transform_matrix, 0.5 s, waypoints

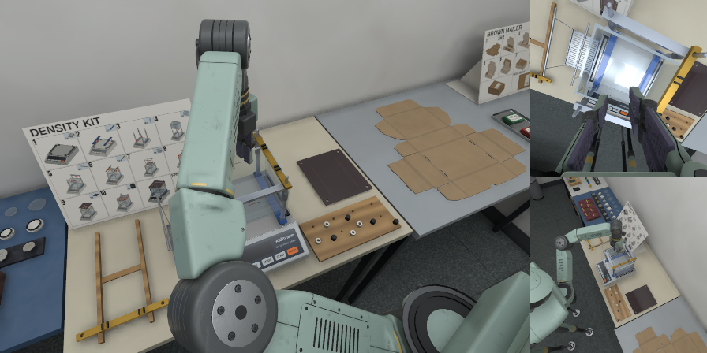R 692 33 1109, 1 -1 -100, 13 -99 1, 30. Base. Camera 325 251 1542, 50 -41 -76, -62 -79 1
matrix: 0.991 0.130 0.006 0.692 0.130 -0.991 -0.007 0.033 0.005 0.008 -1.000 1.109; gripper: 0.030
base: 0.000 0.000 0.000

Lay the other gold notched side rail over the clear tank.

matrix: 0.837 0.548 0.004 0.676 0.548 -0.837 -0.003 0.188 0.001 0.005 -1.000 1.075
